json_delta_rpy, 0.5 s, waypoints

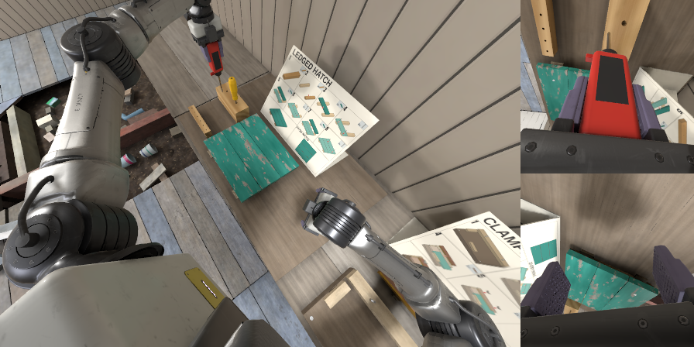R 384 -21 191, 28 17 -94, -92 -22 -32, 94. L 575 591 285, -3 -11 -99, 96 -27 0, 42. Base. Head 41 68. Camera 203 38 708, 28 25 -93, 66 -75 0

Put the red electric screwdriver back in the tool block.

{"right": {"position": {"x": 0.0, "y": -0.2, "z": 0.1}}, "left": {"position": {"x": 31.2, "y": 6.8, "z": -0.2}, "rotation": {"roll": 0.0, "pitch": -0.1, "yaw": -0.2}, "grip": 0.32}, "base": {"forward": -0.1, "left": 0.0, "turn_left": 0.0}, "head": {"pan": -0.3, "tilt": 0.0}}
